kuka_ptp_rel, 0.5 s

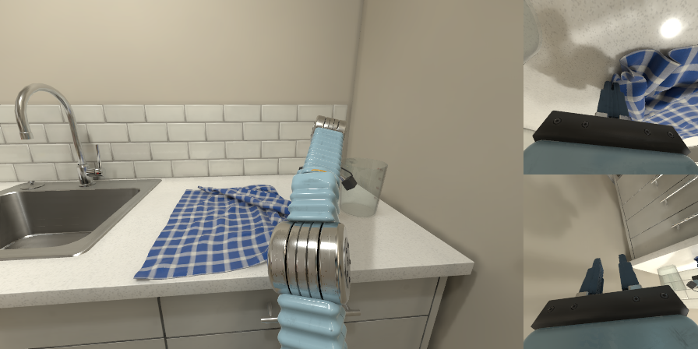R joints -37 10 35 83 -23 69 16, 306 139 990, 37 53 -76, -82 58 0, 30. L joints 38 -2 -22 55 -24 100 53, 152 657 928, -13 22 -97, -85 -53 0, 2. Torso joints 254. Camera -20 94 1204, 9 95 -29, 100 -9 0

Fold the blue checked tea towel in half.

R: PTP_REL {A1 0.10, A2 -0.14, A3 -0.01, A4 0.11, A5 0.12, A6 -0.07, A7 -0.09}
L: PTP_REL {A1 -0.89, A2 -5.02, A3 0.40, A4 -2.20, A5 3.90, A6 -1.07, A7 -0.63}
L: GRIP(0.0)
